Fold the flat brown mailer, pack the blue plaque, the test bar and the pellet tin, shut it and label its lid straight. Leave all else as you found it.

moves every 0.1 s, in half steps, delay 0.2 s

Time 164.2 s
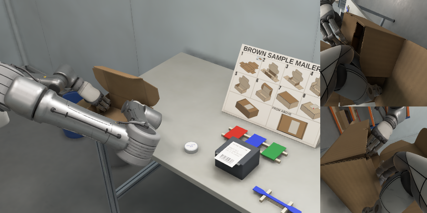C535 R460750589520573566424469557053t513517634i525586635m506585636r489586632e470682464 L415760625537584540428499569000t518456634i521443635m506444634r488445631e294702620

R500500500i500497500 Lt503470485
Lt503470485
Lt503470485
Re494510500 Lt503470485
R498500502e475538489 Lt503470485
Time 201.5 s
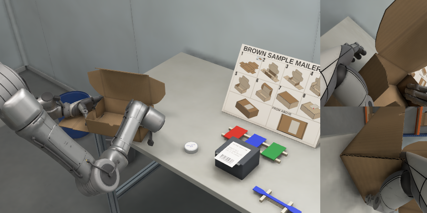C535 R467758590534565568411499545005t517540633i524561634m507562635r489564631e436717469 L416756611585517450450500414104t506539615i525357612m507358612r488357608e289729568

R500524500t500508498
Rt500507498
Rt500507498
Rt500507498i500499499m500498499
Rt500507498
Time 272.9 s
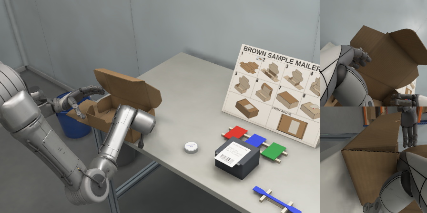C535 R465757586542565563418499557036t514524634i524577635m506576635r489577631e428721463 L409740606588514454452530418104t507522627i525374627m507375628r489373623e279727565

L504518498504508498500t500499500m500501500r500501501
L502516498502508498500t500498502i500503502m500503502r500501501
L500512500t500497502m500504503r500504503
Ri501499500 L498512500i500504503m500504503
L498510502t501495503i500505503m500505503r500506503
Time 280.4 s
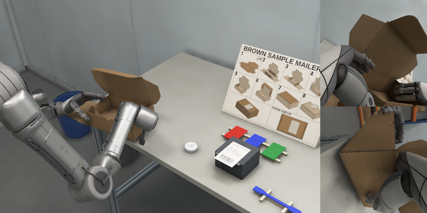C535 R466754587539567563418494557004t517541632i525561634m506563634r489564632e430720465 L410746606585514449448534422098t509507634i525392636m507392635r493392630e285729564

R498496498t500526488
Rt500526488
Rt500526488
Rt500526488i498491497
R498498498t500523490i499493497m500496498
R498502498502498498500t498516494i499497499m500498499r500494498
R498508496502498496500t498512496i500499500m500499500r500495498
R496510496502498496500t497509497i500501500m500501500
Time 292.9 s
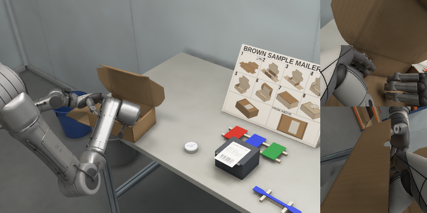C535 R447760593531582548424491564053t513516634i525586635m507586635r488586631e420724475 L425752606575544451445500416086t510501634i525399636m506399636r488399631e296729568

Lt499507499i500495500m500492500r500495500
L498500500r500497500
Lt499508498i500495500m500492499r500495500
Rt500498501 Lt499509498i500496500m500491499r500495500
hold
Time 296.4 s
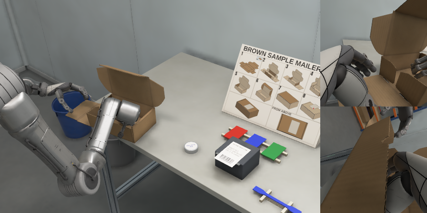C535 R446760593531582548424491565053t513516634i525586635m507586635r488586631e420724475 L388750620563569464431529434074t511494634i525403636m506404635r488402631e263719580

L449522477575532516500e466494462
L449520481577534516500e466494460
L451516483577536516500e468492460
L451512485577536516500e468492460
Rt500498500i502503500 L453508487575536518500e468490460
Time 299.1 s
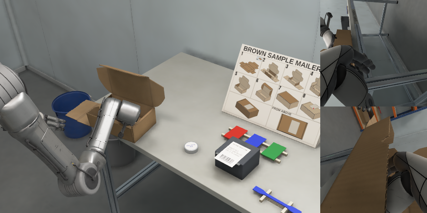C535 R446760593531582548424491564054t513516634i525586635m507586635r488586631e420724475 L357774617547563562419504558095t510505634i525393636m506394636r488393631e245715557

Ri501502501 L522492535
L513466521
L504438508498500500500
L504424498490504503500e489492513
L516422499480508505500e496488544
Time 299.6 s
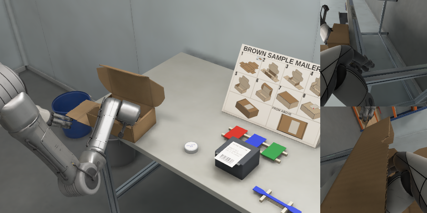C535 R446760593530582548424491564054t513516634i525585636m507586635r488586631e420724475 L362773624547563562419503558104t509510633i525389635m506388636r488387631e249716564

L530424504474512505500r500499500e506486570
L542428508470512504500
Ri502502500 L550434507468510504500
L556438503468510504500r498500500
Ri503501499 L560444495466510504500r497500500
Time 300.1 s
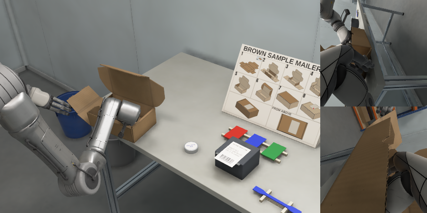C535 R447760593531582548424491564053t513516634i524586636m507586635r488586631e420724475 L366755624548574547423511563104t509510633i525389635m506388636r490386631e249713576

R500518494498498502500 L565450491466508504500
Ri503500500 L569460488466508506500e569502560
Ri503500500 L569466488468506504500t501496501i500499500m500501500r500502500
Ri503499500 L557472491482498497500t501494501i500503500m500504500r501505500
Rt499497500 L538478494499490488500t501493500i500505500m500505499r501506500
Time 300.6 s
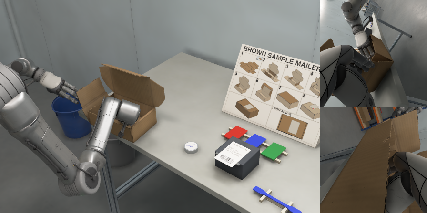C535 R447760594531582548424492564054t513516634i524587635m507586635r488586631e420724475 L381743622547586520427526563104t509510633i525389635m507388636r488386631e262712595

Ri503498501 L528482496509486484500i500507500m500507500r501508500
L528484498511484483500t501496500
Ri503498501 L532484498511484483500t501494500i500506500m500506500r500507500
L532484498511484483500t501492501i500508500m500507500r500508500
L530482498511484485500t501491500i500510500m500509500r500510500
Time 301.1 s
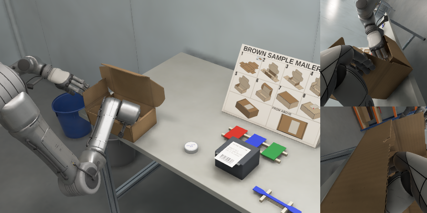C535 R447760594531582548424491564054t513515634i525586635m507586635r488586631e420724475 L392737621553582520426535557088t510502633i525397636m507398636r489396631e270716592

Rt500498501 L534482500511484485500t502490500i500510500m500509500r500510500
L546490504503490482500t502490500i500510500m500505500r500510500
L556500507497494480500t501491500i500504500m500505500r500505500
Ri502498500 L559512511489496475500t501496500i500504500m500505500r500505500e538508500
Ri502497500 L556520509487498473500t500497500i500504500m500505500r500505500e530504506
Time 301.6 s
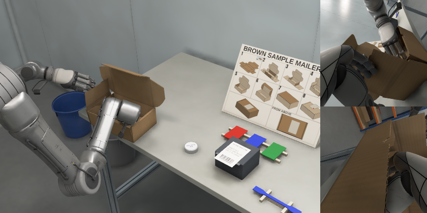C535 R447760594531582548424491564054t513516634i525587636m507586635r488586631e420724475 L402733622562572532424542550060t512488634i525412636m507411636r489411631e277723582

L534516506491498481500t500501500i500501500m500501500r500504500
Lt500493499i500503499m500502499
L502500498t501486498i500506499m500505499
Lt501483498i500508499m500506499
Ri502497500 Lt499504501i501497501m500500501
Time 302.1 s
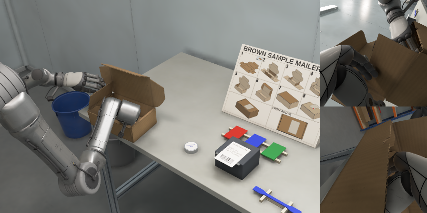C535 R447760594531582548424491564054t513516634i525586635m507586635r488586631e420724475 L412735624572563529432558545048t513482634i524419635m507416635r489417631e283724583

Li501492502m500498501
Rt500498500 Li501490501
Ri502496500 Li501492501
hold
Li501494500
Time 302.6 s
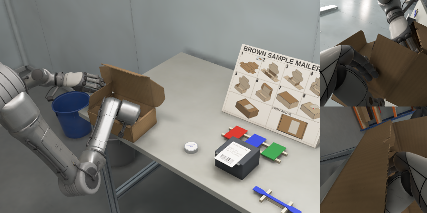C535 R447760594531582548424491564054t513516634i525586635m507586635r488586631e420724475 L412735624572563529432558545044t514479634i525420636m507418636r489417631e283724583

hold
Li501496500
L506500500496502494500t500501500i501495500m500499500r500499500
L512498505489506481500r499500500
L516500509485506477500t499504500i500492500m500496500r500497500
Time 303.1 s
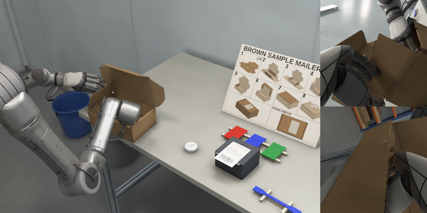C535 R446760594531582548424491564054t513515634i525586635m507586635r488586631e420724475 L412735624572563529432558545046t513480634i525417635m507418636r489417631e283724583

L516504509487504479500t500501500i500495501m500499500r500499500
Ri502496500 L516508501493502486500t500503500i500493501m500497500r500497500
L514514493t500501500i500496500m500499500r500499500
Rt500500499 L515520489502498498500t499504500i500494500m500496500r500496500
L513522487504498502500t499506500i500492499m500495500r500494500
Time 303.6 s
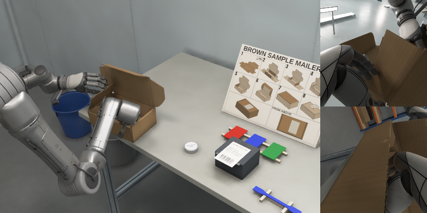C535 R446760594531582548424491564054t513515634i525586635m507586635r488586631e420724475 L416736625582553521444572541054t513483634i525412636m507415636r489414631e283721589

L515526487506498504500t499505500
L519528485508498506500t500499500i501494500m500501500r500501500
Rt500501501 L521528485513496513500i501504501m500503500
L521524483519496521500t501496500m500503500r500504500
L519518485523498525500t501496500i500511500m500505500r500505500
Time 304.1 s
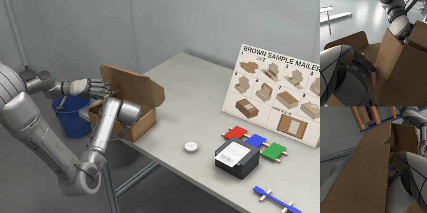C535 R447760594530582549424490564055t513515633i525586635m507586635r488586631e420724475 L420743622580555526440567544063t512487634i524403635m507412636r489411631e287723586

Ri502495500 L517518487523498525500i500510500
L511518491523496525500t501496500i500510500m500505500r500505500
L504516494523496525500t501496500i501499500
L502512498517498519500t500493499i500502499m500502499r500503500
Lt500494499
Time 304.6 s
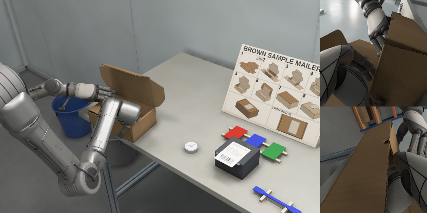C535 R447760594530582548424490564054t513516634i525586636m507586635r488586631e420724475 L423748620568563538428546553050t513483634i524414636m507418636r489417631e292726581

Ri502494500 Lt500494499i500506499m500503499r500503500
Lt500495499
L500502498t500495499i501506500r500502500
Lt499495499
L498506500506500506500t499495499r500501500
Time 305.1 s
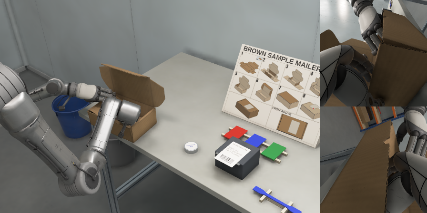C535 R446760594530582548424490564054t513515634i525586636m507586635r488586631e420724475 L423749620564565541425538555046t514479634i524413635m507421634r489421631e295727577

Rt500501501 L496512502513498515500t499495500
L496518502517498519500t499496500i500506500m500501500r500501500
L496520504517498519500t499497500i500506500r500501500
L496518504517500517500t499497500i500506500m500502501r500502500
Ri501493499 L496514504515500515500t500496500m500502501r500502500
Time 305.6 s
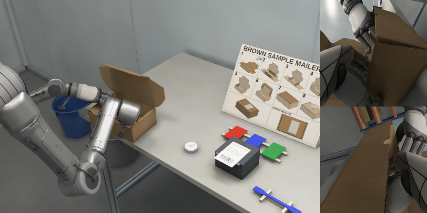C535 R447760593531582548424491564053t513516635i525587636m507586635r488586631e420724475 L422752621556567549422524557039t514475634i525417635m507422634r489423631e298728574

Rt500500499 L496512502t500495500i500504500m500503500r500503500
L498506502504500504500t500494499i500505499m500504499r500503500
Lt500494498i500506499m500504499r500503500
L500502500t500493498i500506499m500504499r500503500
Lt500494499i500506500
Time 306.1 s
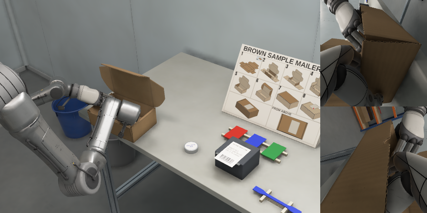C535 R446760594530582548424491564054t513515634i525585635m507586635r488586631e420724475 L421754622552567553420515559029t515469633i524421635m507426635r489427631e299728573

Lt500493499i500506500m500504500
Lt500491498i500507499m500504499r500501500
Lt500489497i499508498m500505499r500502500
Ri501494500 Lt500488497i499508498m499505499r500503500
Lt500487496
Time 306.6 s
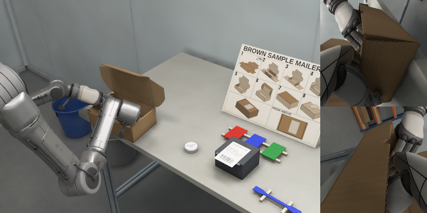C535 R446760594530582548424490564054t513515634i525585635m507586635r488586631e420724475 L421754622552567554420514559023t516467633i525425635m507429635r489430631e299728573

Rt500502501 Lt500486496i500506499m500505499
Lt501484496i500506499m500505499r500501500
Ri501495500 Lt500484496i499506499r500501500
R502518494t500502500 Lt500488497i499504499r500502500
Lt499493498i500501500m500503499
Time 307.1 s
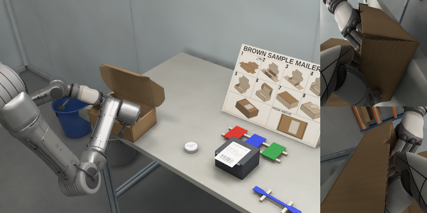C535 R446760594531582548424491564054t513516634i525585635m507586635r488586631e420724475 L420754622551567554420514559017t516464633i525430634m506433635r489433631e299728574

Lt499493498
L502500496502500502500t500486495i500504499m500505498
Ri502495500 L500502498504500504500t501479492i499508497m500506497
Rt500502500 L500504498504500504500t501477491i499509497m500507497
L498504496504500504500t501476491i499510497m500508497r500501500
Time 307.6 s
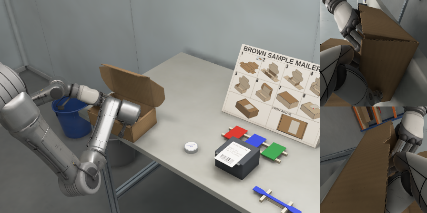C535 R446760594530582548424491564054t513516634i525585635m507586635r488586631e420724475 L420754622551567554420513559015t516464633i525431634m507433635r489434631e299728573

L498504496504500506500t501476490m499509497e498498504
L498504496504500506500t501475490i499511497r500502500e495498510
Lt501473489i499513496m499510496e496498508
Ri501495500 Lt501473489
L498500496t501473489i499514496m500511496r500505498e496498506
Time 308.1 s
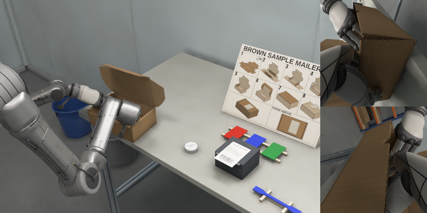C535 R447760593530582548424490564053t513516634i525586636m507586635r488586631e420724475 L420754622548567557420508559013t517462633i524432634m506434635r489435631e299728574

L498496496t501473489e493498512
L498492498t500473489e495498512
L498488498t500473488r500503499e498498506
L498488498t500473488e500498502
Lt500472488i498513496m500512496
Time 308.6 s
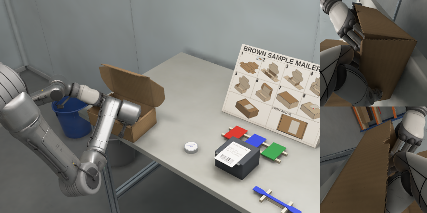C535 R447760593530582548424490564053t513516634i525586636m507586635r488586631e420724475 L420754622548567557420507559011t517461633i525433635m506435635r489436631e298727577

Lt500472488r500504499
Lt500472488
Lt500473488
Lt499473488m499511496r500506498
Rt500503499 Lt499476490i500507498m499510496
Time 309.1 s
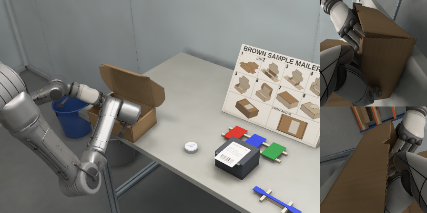C535 R446760593530582549424490564054t513515634i525585635m507586635r488586631e420724475 L419753622548567557420507559004t517459633i524439633m507438635r489437631e297727577

Ri501496500 L500498496502498500500t497483494i500503500m499508497r500504498
L500502494504498500500t496487495i501499500m499506497r500503499
L498506494506500502500t496490497i500498501
L498510494506500502500t495492497i501496501m500504498r500502499
L498514494t496493498i500501500r500501500
L496520494502500502500t496494498m500503499
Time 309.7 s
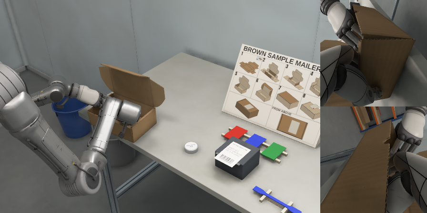C535 R447760593530582549423490564054t513516633i525585635m507586635r488586631e420724475 L419754622547566559420504559006t517460634i524437635m506439635r489438631e298727576

Rt500503501 L496524494502500502500t496494498i499501499m500502499
L498522496504500502500t497495498
Ri501496500 L498520498t497495498i500499500
L498522498t497495499
L498524498t497495499m500501500
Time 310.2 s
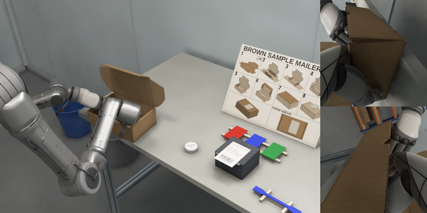C535 R447760593530582548424491564053t513516634i525586636m507586635r488586631e420724475 L419757621547564561419502559007t517462634i524437634m507439635r489438631e298728574

L496528500t497494499
L496528500
L496524500t500495498i500499500
L498516502t500495498
Rt500501500 L498508502506500496500t500495498
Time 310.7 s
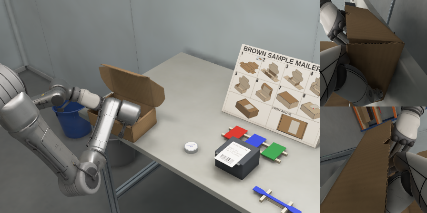C535 R447760593531582548424491564053t513516634i525586636m507586635r488586631e420724475 L419758621545567559419502559008t516462634i524437634m507439635r489438631e298728575

Lt500495499
Lt500495499
Rt500501499 L498508500t500495499
Lm500502499
Lt500494498i500501500
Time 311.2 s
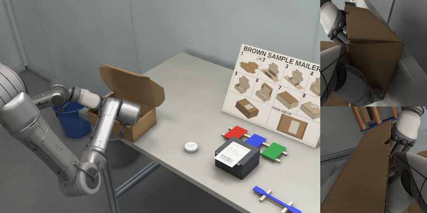C535 R447760593530582548424491564053t513516634i525586635m507586635r488586631e420724475 L419758621545566560419502559008t516462634i524436634m507439635r489438631e298728574

L500506500t501491497i500502500m500503499r500501500
L500502502502500496500t501493498m500502499
L500498502t500498500i500500499m500501500
Rt500502501 L500494502t500501500i500499500m499500500r500499500
L500494502500502498500i500498500m500499500
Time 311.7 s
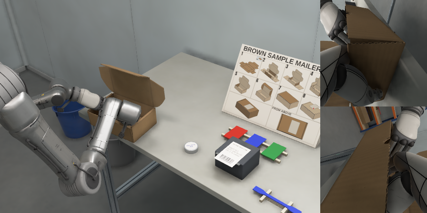C535 R447760593530582549424490564054t513516633i525585635m507586635r488586631e420724475 L419757621545566560419503559007t516462634i524438634m507439635r489438631e298728574

L500492504m500501500
L502484504496500498500i500499500m500500499
L502476502494500496500t500502500i500497500m500499499r500498500
L502482500494500496500t499505500i500494501m500494499r500495500
Ri502496500 L500494500t499507500i500492501m500490500r500491500
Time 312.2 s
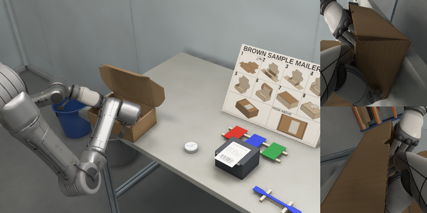C535 R447760593530582548424491564053t513516634i525586635m507586635r488586631e420724475 L419754622547566559419505559010t516463634i524436634m507438635r489437631e298727576

Lm500492500
hold
Rt500501500
Li501501500
hold
L498502500
hold
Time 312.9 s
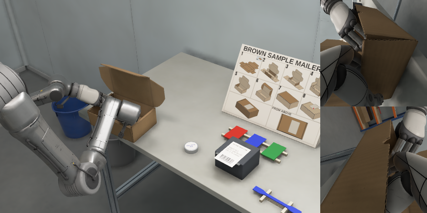C535 R447760593530582548424491564053t513516634i525586635m507586635r488586631e420724475 L419753622548567557419507559026t515470634i525428635m507428635r489428631e297727577

L500500500
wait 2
Lt500499500i500501500m500501500r500501500
Lt500497499i499500500m500500501
Lt500499500i500499500
Ri501496499
Rt500500499 L493486490t500495499i500502500m500502499
L478458469t501489497i499506499m500503498
Ri501496500 L464432456498500500500t501490498i499505499m500503499e475508473
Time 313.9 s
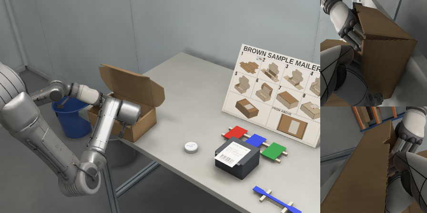C535 R447760593530582548424491564053t513516634i525586635m507586635r488586631e420724475 L419753622548567557419507559025t515469634i525428635m507428636r489429631e297727577

Rt500501501 L454422459496498500500t499499500i500501500m499500500r500499500e473506475
L455428476492496500500t498510502i500494501m500496501r500497500
Ri501496501 L458446496488494499500t497516502i501490501m500492501r500493500
L463464510484492499500t498509501i500496501m500497501r500498500
L467476516482490499500t499506500i500496500m500496500r500497500
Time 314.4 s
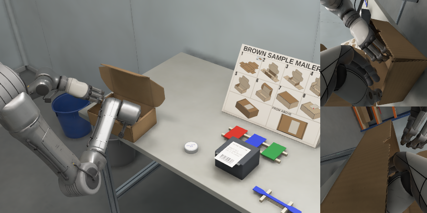C535 R447760593530582548424491564053t513516634i525586635m507586635r488586631e420724475 L410738614547568556419509558017t516464633i524431635m506429635r489428631e291728572

L469480518482490497500i500499500m500499500r500499500
L471482518482492497500t499505500i500495500m500495500r500495500
L471480520482492499500t500502500i500498500m500498500r500498500
L471480522482492499500t499504500i500495500m500495500r500496500e490496507
Ri501497500 L471480520482490497500i500498500m500498500r500498500e490496505
